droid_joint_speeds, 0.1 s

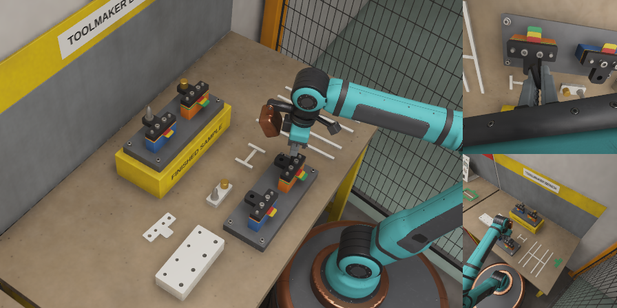R joints -9 -32 118 -1 92 -4, 333 39 173, 3 -1 -100, -21 98 -2, 6. Camera 147 1043 1292, 22 -62 -76, -91 -41 7

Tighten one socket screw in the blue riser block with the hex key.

[0.05, -0.01, 0.01, 0.07, -0.01, -1.61, 1.00]
